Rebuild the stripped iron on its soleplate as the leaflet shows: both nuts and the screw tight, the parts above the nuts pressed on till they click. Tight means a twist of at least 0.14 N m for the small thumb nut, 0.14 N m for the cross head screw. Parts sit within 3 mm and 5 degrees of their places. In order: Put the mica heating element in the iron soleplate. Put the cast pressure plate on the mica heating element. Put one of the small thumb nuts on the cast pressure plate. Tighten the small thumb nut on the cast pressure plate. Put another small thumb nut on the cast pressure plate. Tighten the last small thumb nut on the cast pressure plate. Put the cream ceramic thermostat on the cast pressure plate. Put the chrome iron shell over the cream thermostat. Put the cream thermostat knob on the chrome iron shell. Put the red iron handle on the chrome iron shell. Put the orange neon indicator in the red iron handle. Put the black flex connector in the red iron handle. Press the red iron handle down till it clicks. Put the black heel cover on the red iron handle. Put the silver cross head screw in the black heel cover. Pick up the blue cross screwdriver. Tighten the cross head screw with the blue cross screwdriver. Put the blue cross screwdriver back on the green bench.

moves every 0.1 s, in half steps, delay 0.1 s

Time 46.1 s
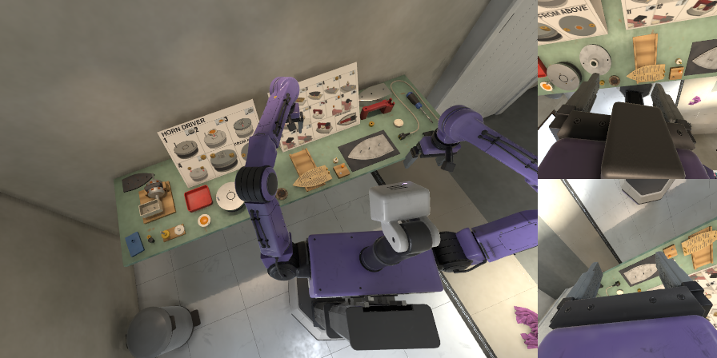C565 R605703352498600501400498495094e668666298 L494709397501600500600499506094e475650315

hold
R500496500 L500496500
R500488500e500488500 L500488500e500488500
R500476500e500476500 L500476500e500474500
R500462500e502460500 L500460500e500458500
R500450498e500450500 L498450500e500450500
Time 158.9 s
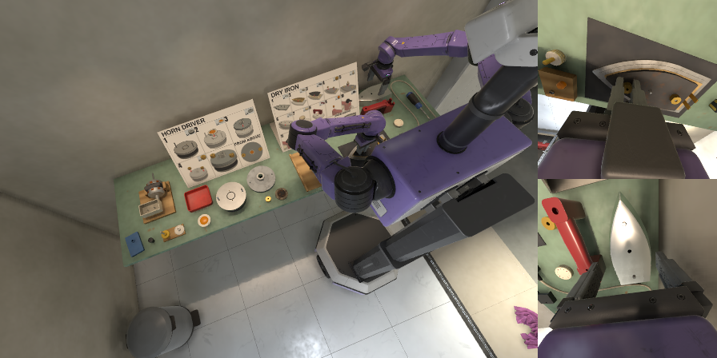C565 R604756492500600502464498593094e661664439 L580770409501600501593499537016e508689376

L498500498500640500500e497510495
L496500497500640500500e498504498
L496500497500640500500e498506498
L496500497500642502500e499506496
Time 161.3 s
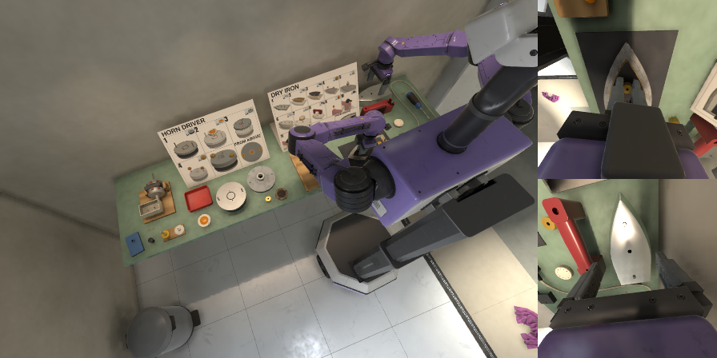C565 R604756492500600502464498593094e661664439 L580771408500600500484500599016e507693374

hold
L500500500500500500515
L500500500500500500512
hold
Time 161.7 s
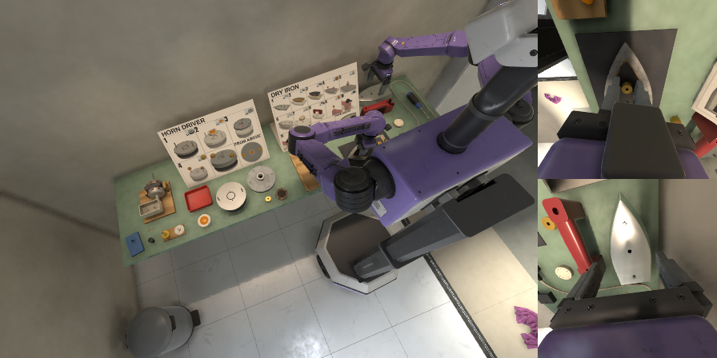C565 R604756492500600502464498593094e661664439 L580771408500600500485500599030e507693374

hold
L500500498500474500500
L500500498502426500500e498498500
L500500500502384500500e498498500
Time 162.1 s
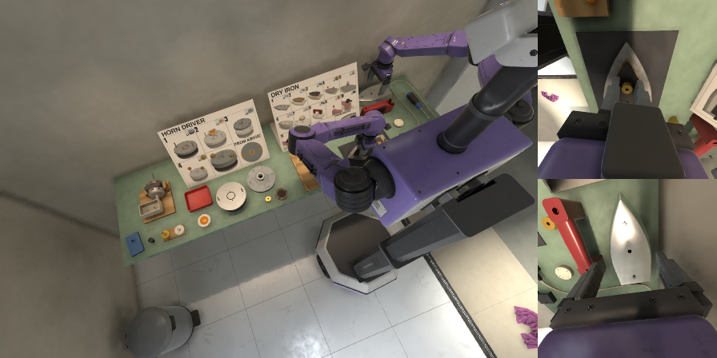C565 R604756492500600502464498593094e661664439 L580771408500600500477500597028e507693374

L500498500500362500500e498498500
L498498500500356500500e500496502
L500500500500354500500e500496502
L500500500500356500500e500496502
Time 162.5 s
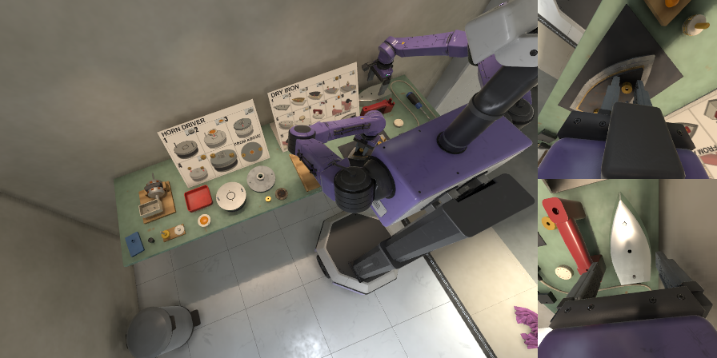C565 R604756492500600502464498593094e661664439 L580770408499600500419499559028e507693374

L500500500500356500500e500496502
L500500500500356500500e500496502
L500500498500354500500e500496502
L500500498500356500500e502496502
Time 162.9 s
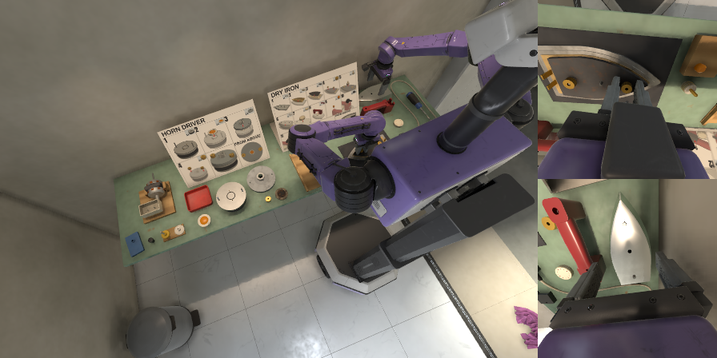C565 R604756492500600502464498593094e661664439 L580771407500600500407499463028e507692374

L500500498500356500500e502496502
L500500500500356500500e502496502
L500500500500354500500e502496502
L500500500500354500500e501492504
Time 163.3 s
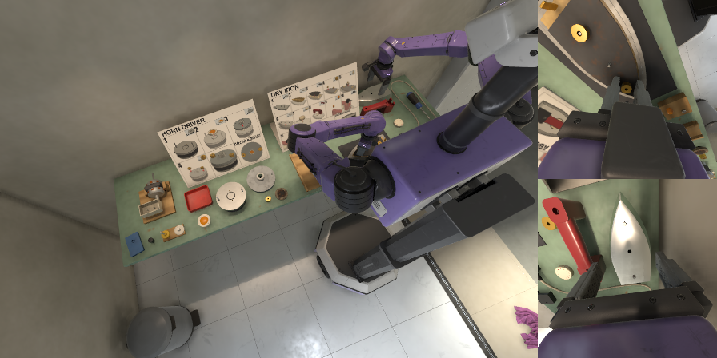C565 R604756492500600502464498593094e661664439 L581771407500600500470500405028e507692375

L500500500500356500500e503494505
L500500500500356500500e502496502
L500500500500356500500e500500500
L498500500500356500500
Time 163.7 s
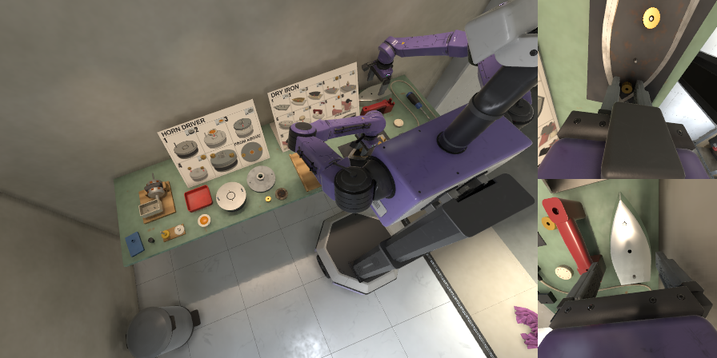C565 R604756492500600502464498593094e661664439 L581771408500600500546500411028e508690375

L498500500500356500500e500494502
L500498500500356500500e500494502
L500500500500354498500
L500500500500354498500e498494502
